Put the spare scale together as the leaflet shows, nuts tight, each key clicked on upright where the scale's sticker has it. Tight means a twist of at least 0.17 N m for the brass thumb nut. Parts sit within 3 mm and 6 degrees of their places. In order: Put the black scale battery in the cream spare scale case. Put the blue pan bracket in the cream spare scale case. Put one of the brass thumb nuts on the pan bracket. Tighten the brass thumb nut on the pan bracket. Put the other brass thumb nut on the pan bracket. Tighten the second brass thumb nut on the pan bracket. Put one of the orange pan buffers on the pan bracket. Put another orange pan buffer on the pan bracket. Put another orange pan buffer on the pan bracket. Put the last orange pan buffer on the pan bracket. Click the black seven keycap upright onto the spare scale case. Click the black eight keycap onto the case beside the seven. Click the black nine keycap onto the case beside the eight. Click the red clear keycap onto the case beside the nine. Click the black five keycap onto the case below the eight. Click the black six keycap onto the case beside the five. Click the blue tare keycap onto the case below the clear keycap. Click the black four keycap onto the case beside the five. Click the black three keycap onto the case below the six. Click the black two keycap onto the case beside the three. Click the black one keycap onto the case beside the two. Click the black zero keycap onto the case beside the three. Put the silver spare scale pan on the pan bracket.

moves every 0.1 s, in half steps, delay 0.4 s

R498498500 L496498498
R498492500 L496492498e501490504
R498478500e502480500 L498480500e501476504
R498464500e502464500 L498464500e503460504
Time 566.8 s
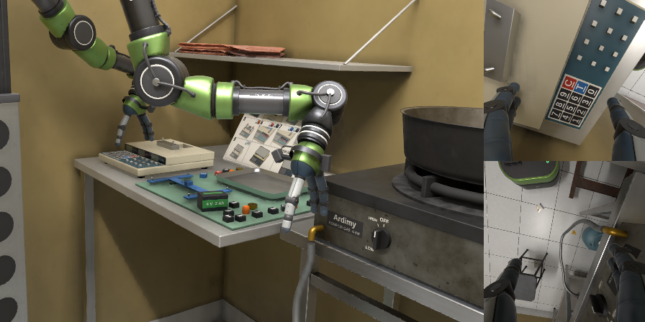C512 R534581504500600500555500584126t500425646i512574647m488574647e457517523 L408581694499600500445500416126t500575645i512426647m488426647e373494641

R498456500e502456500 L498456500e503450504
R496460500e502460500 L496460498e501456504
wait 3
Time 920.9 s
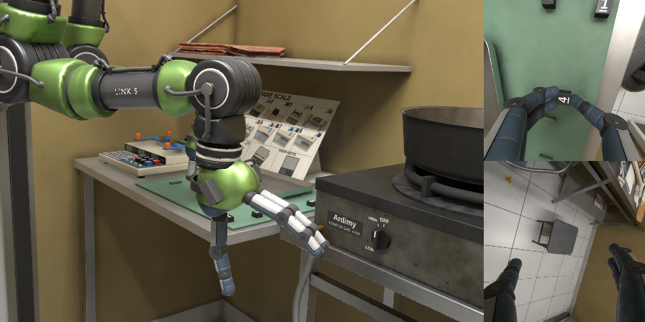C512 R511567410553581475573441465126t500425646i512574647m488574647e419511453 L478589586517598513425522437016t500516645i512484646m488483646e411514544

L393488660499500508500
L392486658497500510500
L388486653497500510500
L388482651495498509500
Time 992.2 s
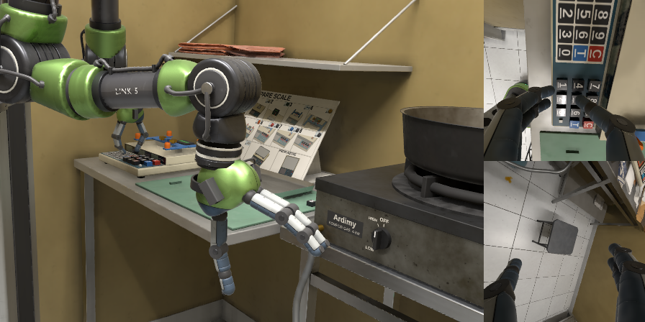C512 R511567410553581475573441465126t500425646i512574647m488574647e419511453 L411583669499600499582501557033t500525645i512477647m488473647e417512575

L601510452499618508500
L601514448501618508500
L601516446503618508500
L599518446503618506500
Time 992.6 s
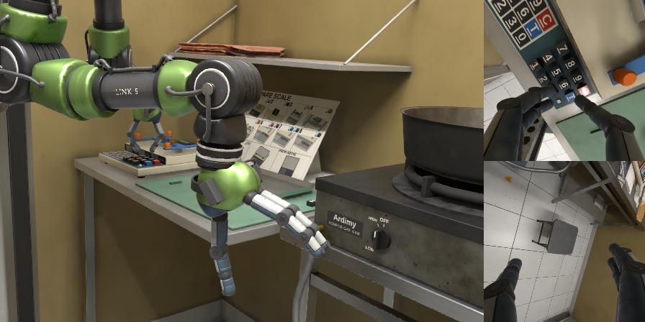C512 R511567410553581475573441465126t500425646i512574647m488574647e419511453 L425581663494600500600506504030t500524645i512477647m488477647e420512575

L597520448505616507500
L597518448505616505500
L599518448506616503500
L597516448506618503500
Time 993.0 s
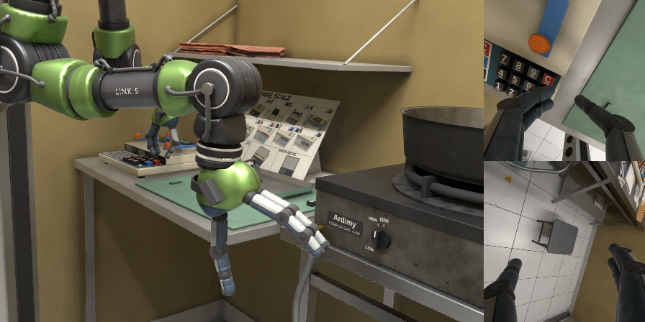C512 R511567410553581475573441465126t500425646i512574647m488574647e419511453 L442584654491599508578512438030t500524645i512477647m488477647e425512575

L595514449506618501500
L595512451506618501500
L595512451506616499500
L597510450504616499500
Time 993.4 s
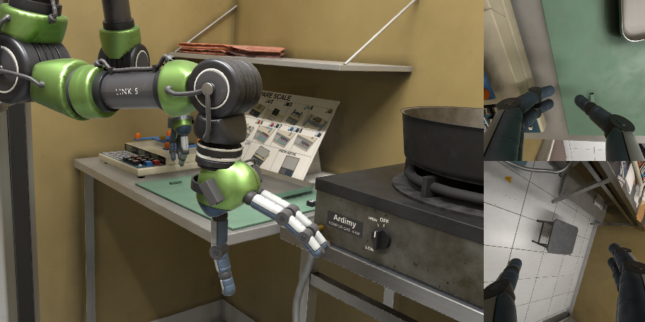C512 R511567410553581475573441465126t500425646i512574647m488574647e419511453 L457586647496599516527516405030t500524645i512477647m488477647e430512573

L597506448502616498500
L593502447500618500500
L591500447498618502500
L589496449498618504500
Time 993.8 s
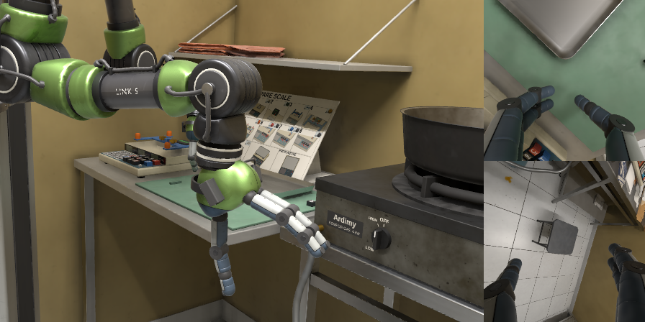C512 R511567410553581475573441465126t500425646i512574647m488574647e419511453 L469588641505598519473519406030t500524645i512477647m488477647e433512571

L591494449498618504500
L591490449498618504500
L591488447500616504500
L591488447499616506500
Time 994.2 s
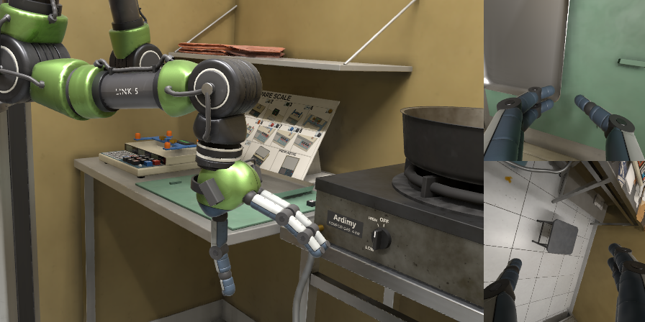C512 R511567410553581475573441465126t500425646i512574647m488574647e419511453 L486588632516598511418519446030t500524645i512477647m488477647e438512570

L590490445501616506500
L590490445501618506500
L592488445503618504500
L592486445503618504500
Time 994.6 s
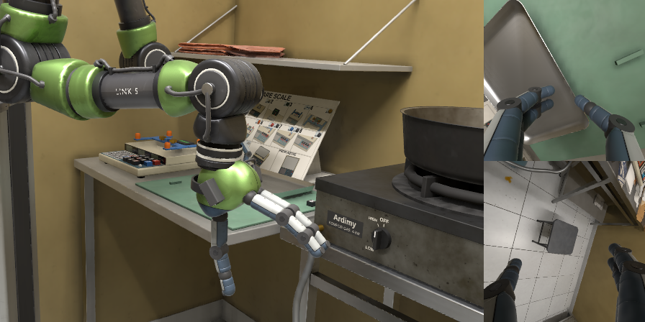C512 R511567410553581475573441465126t500425646i512574647m488574647e419511453 L498587625518598501402518496030t500524645i512477647m488477647e442511569

L592488445504618502500
L592490443504616502500
L592494441504616500500
L592496439504616500500
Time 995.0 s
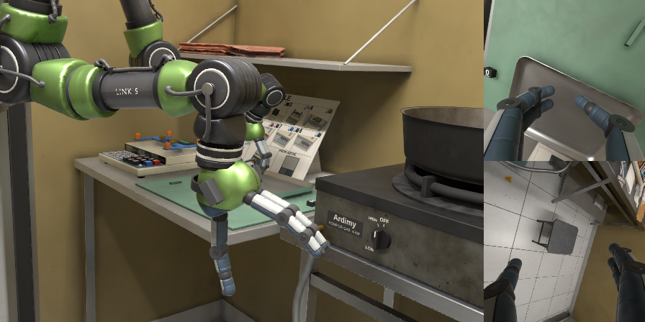C512 R511567410553581475573441465126t500425646i512574647m488574647e419511453 L513585616511599491422514561030t500524645i512477647m488477647e449510567

L590496441504618500500
L590500443504618499500
L590508445504616499500
L587518446504610497500
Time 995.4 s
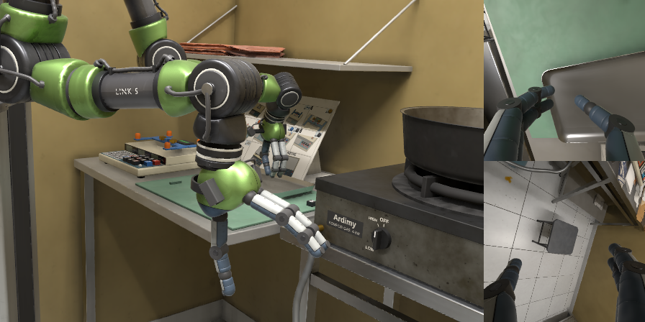C512 R511567410553581475573441465126t500425646i512574647m488574647e419511453 L525583608504599488465512593030t500524645i512477647m488477647e452509564

L581528452502602496500
L567532460502584496500
L552532470500564496500
L535530478500542498500
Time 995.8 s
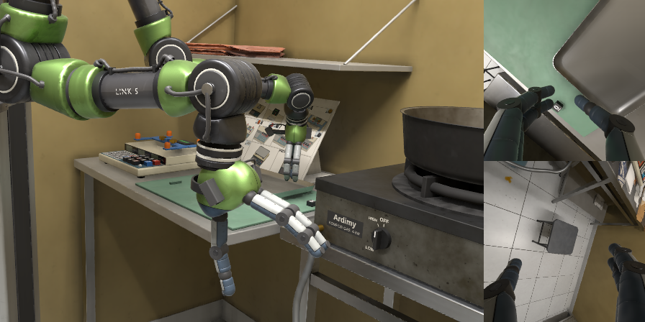C512 R511567410553581475573441465126t500425646i512574647m488574647e419511453 L540583599496599491534510594030t500524645i512477647m488477647e458507562

L522526487500526498500
L511522491
L507518495
hold
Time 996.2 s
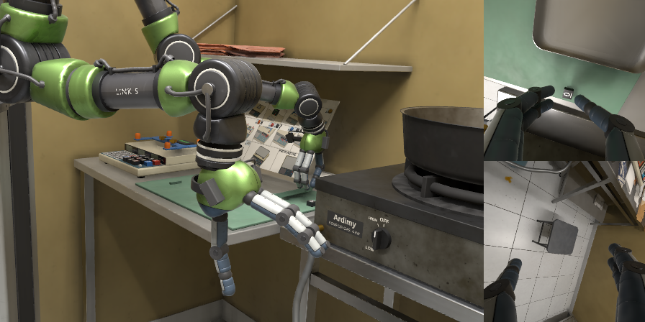C512 R511567410553581475573441465126t500425646i512574647m488574647e419511453 L549588594494600494567509573030t500524645i512477647m488477647e463505562

L504510499
hold
hold
hold
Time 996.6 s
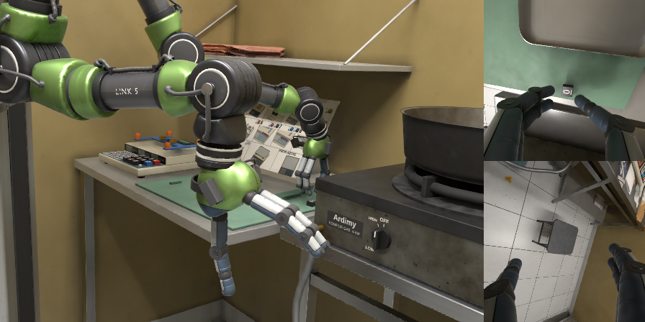C512 R511567410553581475573441465126t500425646i512574647m488574647e418511453 L550591593494600494572508569030t500524645i512477647m488477647e464505562

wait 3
L502506498500502500500
hold
hold
L502504498500500500500
hold
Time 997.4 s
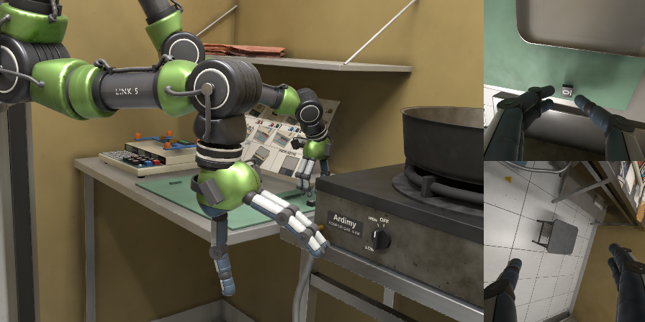C512 R511567410553581475573441465126t500425646i512574647m488574647e419511453 L550591593494600494572508569030t500524645i512477647m488477647e464504562

hold
L506516501500502500500
L508530501500504500500
L510536501
L506532501
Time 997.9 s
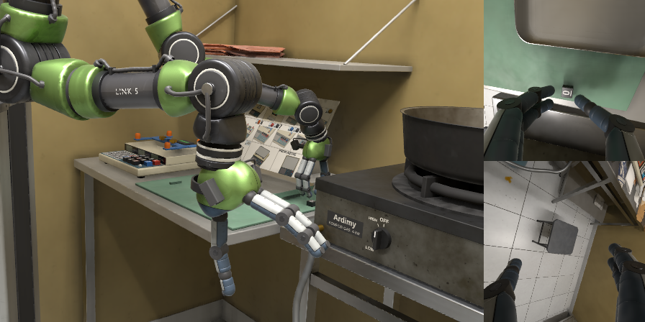C512 R511567410553581475573441465126t500425646i512574647m488574647e419511453 L550592593494600494572508569030t500524645i512477647m488477647e464504562

L506524501
L502518500
L502514498
Lt500497500i500504500m500505500
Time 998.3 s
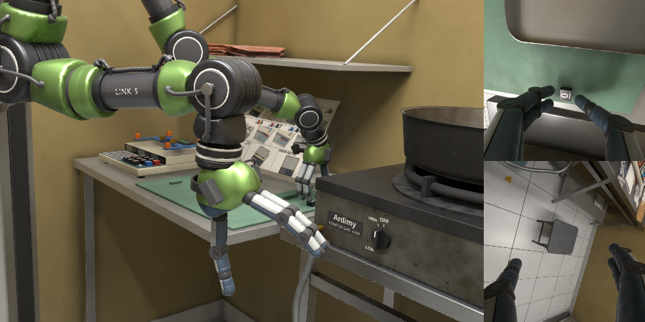C512 R511567410553581475573441465126t500425646i512574647m488574647e418511453 L550595593494600494573509568030t500524645i512477647m488477647e466503563

Lt500490500i500505500m500506500
Li500505500m500506500
Lt500496500i500505500m500506500
Lt500501500i500505500m500502500
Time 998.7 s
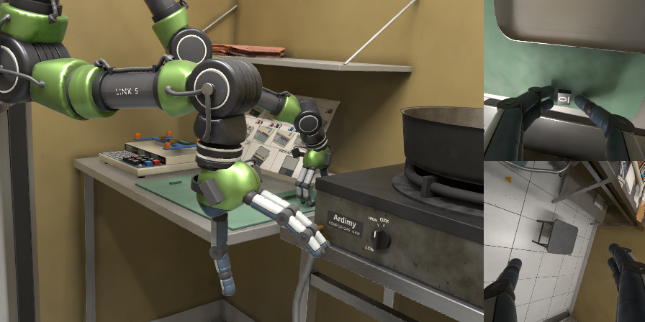C512 R511567410553581475573441465126t500425646i512574647m488574647e418511453 L550598594494600494573508568029t500523645i512478647m488478647e468502563

Lt500497499i500502499m500503499
Lt500493497i500503498m500504498
Lt500489496i500504498m500506497
L502500498t500491497i500505498
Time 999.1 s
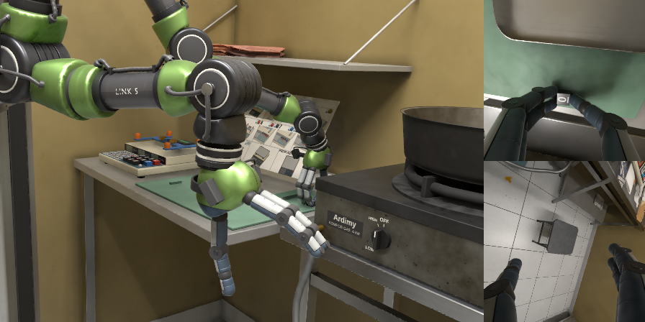C512 R511567410553581475573441465126t500425646i512574647m488574647e418511453 L551598594494600494573508568018t500517646i512482647m488483647e468502564

L500480500500498502500i500506498
L494456503500492502500m500507498
L468442516500476500500
L436442530500454500500
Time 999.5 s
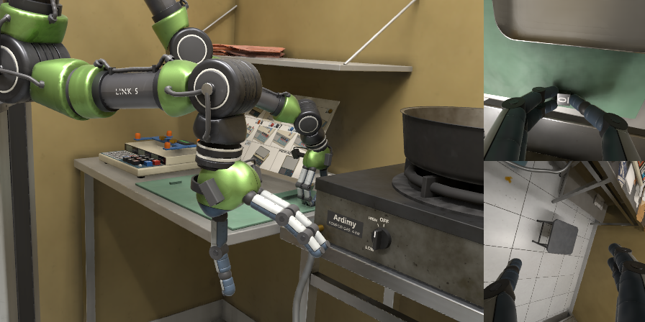C512 R511567410553581475573441465126t500425646i512574647m488574647e418511453 L550598594494600494573508568016t500515645i512482646m488483647e468502564

L397450550500428500500
L367458566500406502500
L347466578500392502500
L338472585500384502500
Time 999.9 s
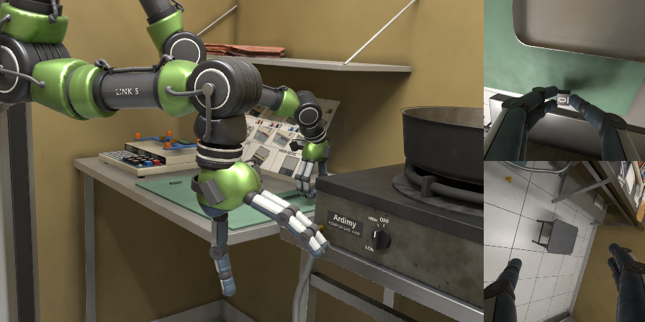C512 R511567410553581475573441465126t500425646i512574647m488574647e419511453 L548591595494600494569509572016t500515645i512482646m488483646e465504563

L334480584502382502500
L332486584502380502500
L331492582502380502500
L331494580502380502500
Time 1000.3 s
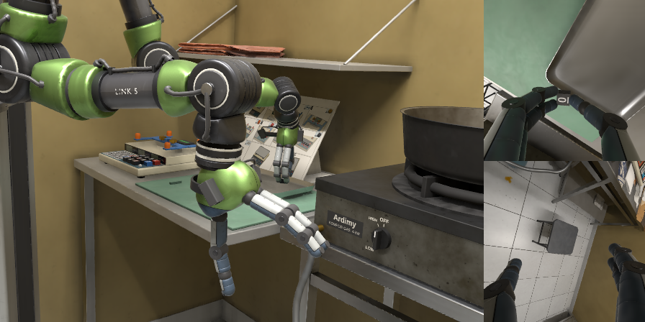C512 R511567410553581475573441465126t500425646i512574647m488574647e418511453 L528585605499600491528509595016t500515645i512482646m488483647e449510561

L327494579500380504500
L325492579500380504500
L323494577500380504500
L323498577500380504500
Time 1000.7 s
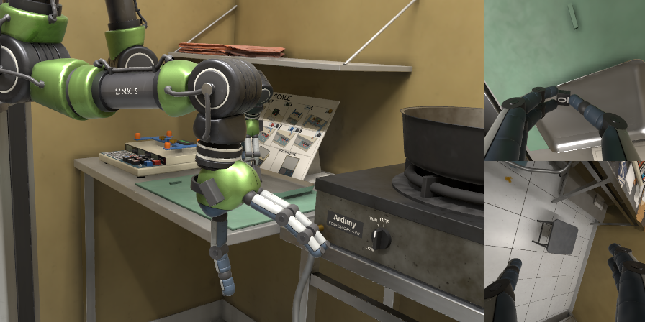C512 R511567410553581475573441465126t500425646i512574647m488574647e419511453 L503582617504600492467510594016t500515645i512482646m488483647e437513559

L325498577500380504500
L325496577500380504500
L327498579501380504500
L331502580501382504500
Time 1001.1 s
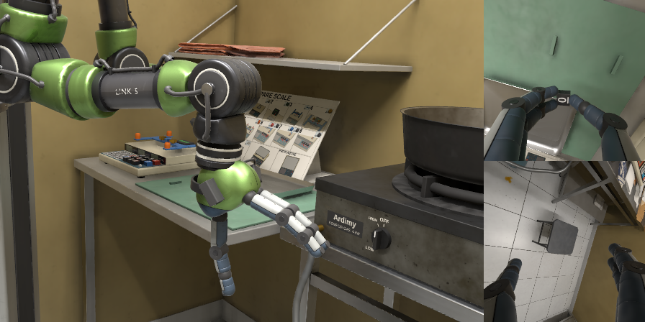C512 R511567410553581475573441465126t500425646i512574647m488574647e419511453 L473581631509599495413510549015t500515645i512482646m488483647e429514559

L338510574501386504500
L350516568500394502500
L378522553500414502500
L410526539500438502500
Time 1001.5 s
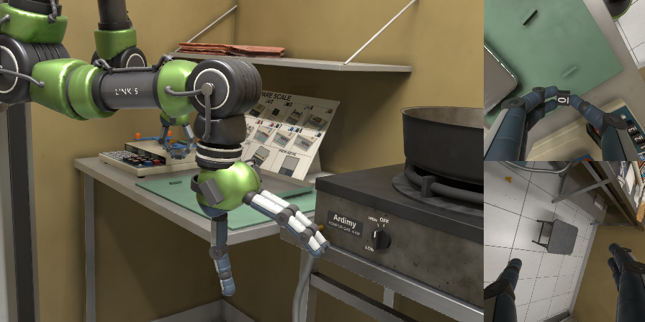C512 R511567410553581475573441465126t500425646i512574647m488574647e419511453 L449580642510600500401510496015t500515645i512482646m488483647e428514562

L445528523500462502500
L468526510500478502500t500494498i500505498m500505498
L486522502t500496499i500504499m500504499
L494516501
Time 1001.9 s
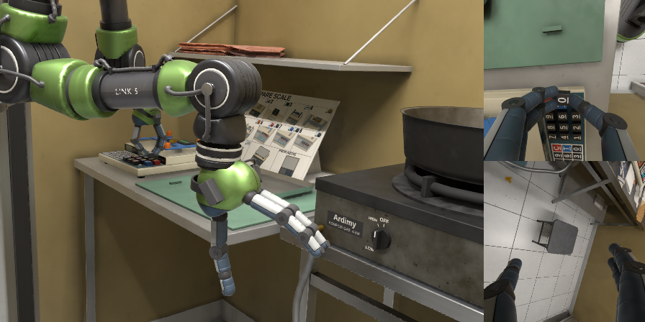C512 R511567410553581475573441465126t500425646i512574647m488574647e419511453 L427583652508600505417510446015t500515645i512482646m488483647e426512573

L500512500
L500508500t500495498
hold
hold
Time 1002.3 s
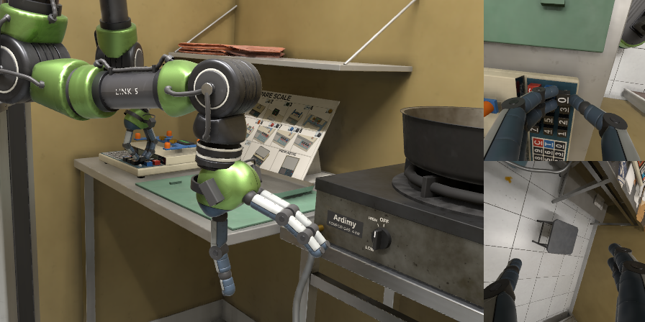C512 R511567410553581475573441465126t500425646i512574647m488574647e419511453 L421587655507600505424509435016t500516645i512482646m488483647e425511578

hold
hold
hold
hold
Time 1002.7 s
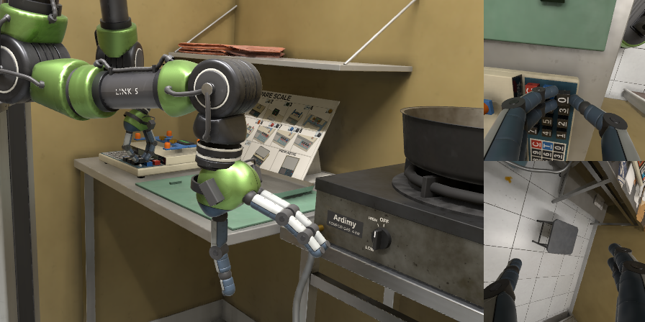C512 R511567410553581475573441465126t500425646i512574647m488574647e419511453 L421588655507600505424509435016t500515645i512482646m488483647e425511578

L502498496
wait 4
L502500496500502500500
L502502496502506500500
L501504494502510500500
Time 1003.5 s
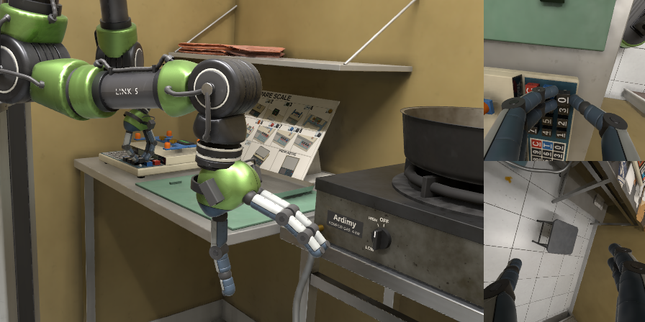C512 R511567410553581475573441465126t500425646i512574647m488574647e419511453 L421587655507600506424509435016t500515645i512482646m488483647e425511578

L501508494502510502500
L500508496500508502500
hold
hold
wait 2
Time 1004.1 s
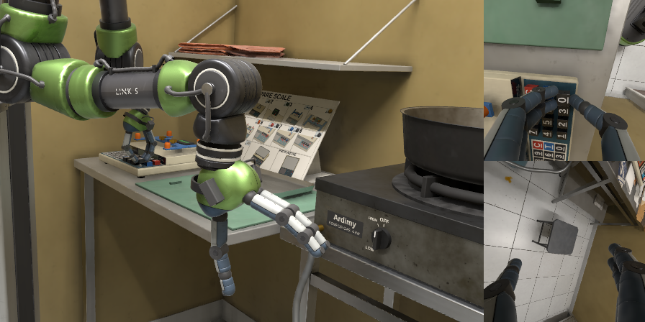C512 R511567410553581475573441465126t500425646i512574647m488574647e419511453 L421588654507600506422509438016t500515645i512482646m488483647e425511577

Lt500498499i500502499m500502499
Lt500501500i500501500m500501500
Lt500501500i500498500m500498500
Lt500502500i500497500m500497500
Lt500502500i500497500m500497500
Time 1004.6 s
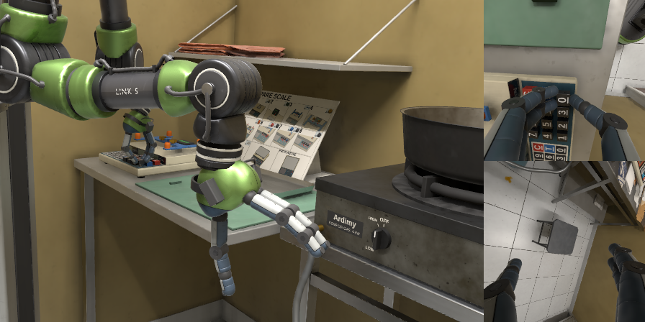C512 R511567410553581475573441465126t500425646i512574647m488574647e419511453 L421589654506600505421508440016t500516645i512482646m488483647e425511577

hold
Li500499500
Lm500498500
L504498499500496502500
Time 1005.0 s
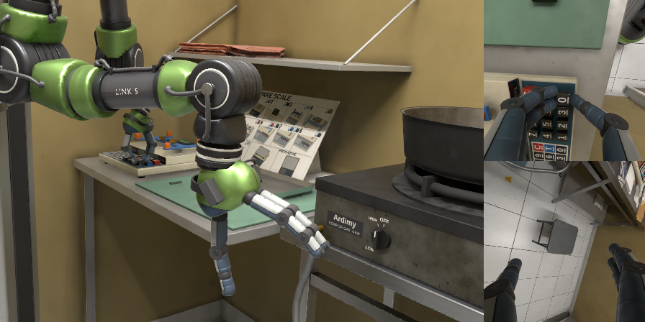C512 R511567410553581475573441465126t500425646i512574647m488574647e419511453 L421589654506600505421508440020t500518645i512480646m488481647e425511577

L506492501495492505500
L506488503495490507500t500496500i500508500m500504500
L506488503495492505500i500510500m500510500
L504494499t500496500i500505500m500507500
L502500496t500496500i500505500m500505500
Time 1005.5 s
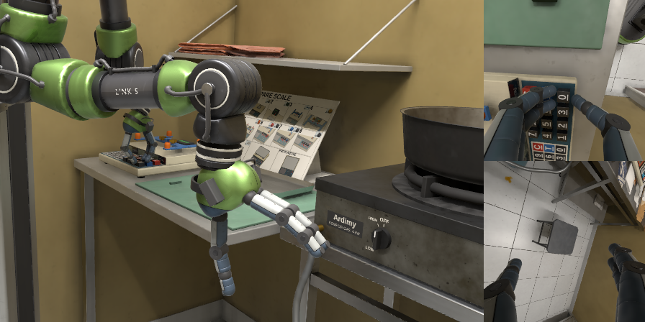C512 R511567410553581475573441465126t500425646i512574647m488574647e419511453 L421589654506600505421508439022t500519645i512479646m488480646e425511577

L502506496t500499500i500501500m500501500
Lt500497499i500504499m500503499
L502506498t500499500i500501500m500501500
L504504499t500497499i500503499m500503499
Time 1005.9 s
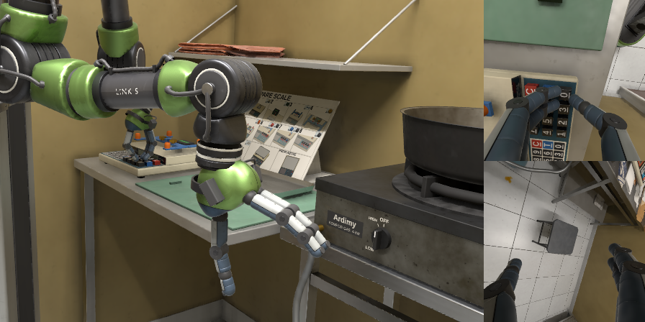C512 R511567410553581475573441465126t500425646i512574647m488574647e419511453 L421587655503600503424504436011t500514645i512487647m488487647e426510580

Lt500499501i500500501m500501501
Lt500499500i500501500m500501500
Lt500496499i500504499m500504499
Lt500493497i500506498m500507498
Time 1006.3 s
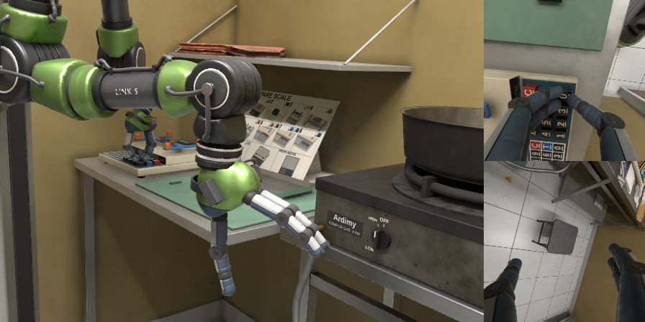C512 R511567410553581475573441465126t500425646i512574647m488574647e419511453 L421588654503600503424504436007t500512645i512489646m488488646e426510580

Lm500506498
Lt500495498i500503499m500505498
Lt500497499i500499500m500504498
L502498498t500499499i500497500m500503498
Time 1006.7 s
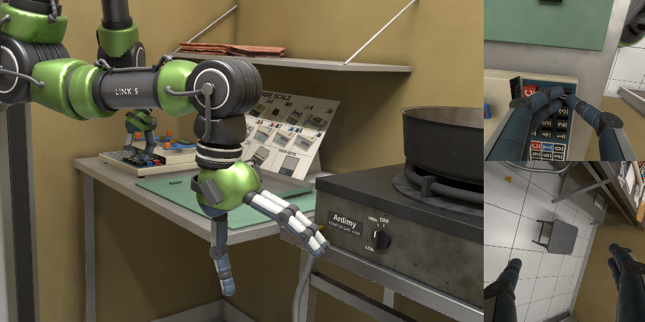C512 R511567410553581475573441465126t500425646i512574647m488574647e419511453 L421588655503600503424504436003t500511645i512492646m488490646e426510580

L502492498t500505500i500491501m500497499
L502482498t500512501i500485502m500490500
L502476498t500513502i500485502m500488501
L502476498t500510501
